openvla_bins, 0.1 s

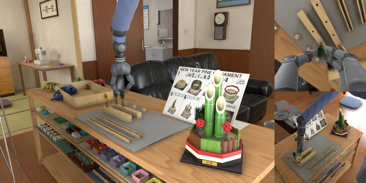R -89 -5 1349, 4 91 42, -100 6 -4, 23, tips 0 -22 175, 15 23 177, -15 23 177. Camera 476, -4 -97 -25

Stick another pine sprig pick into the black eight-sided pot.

128 128 128 128 128 128 14 128 128 128 128 128 128 128 127 128
